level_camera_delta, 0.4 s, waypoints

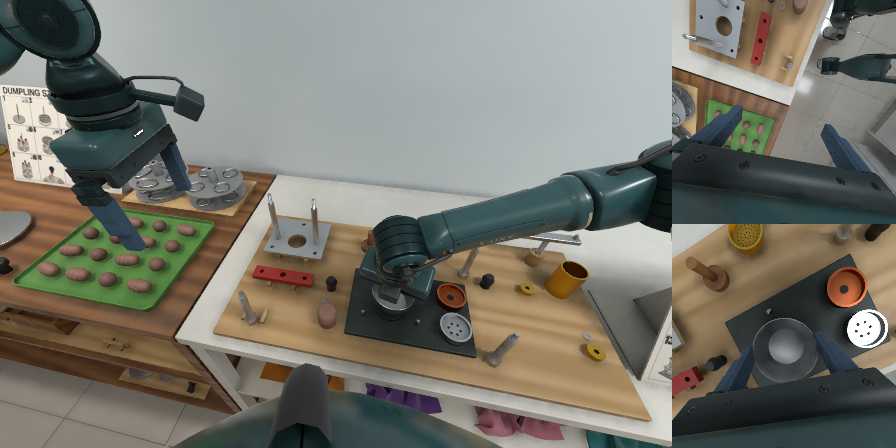R 113 459 308, 15 94 31, 90 0 -43, 82. L -235 237 286, 0 100 1, -8 1 -100, 110. Base. Camera 539, 0 68 73, 100 0 0

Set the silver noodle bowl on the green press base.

R500509501500500500490 L500500500 B500500500
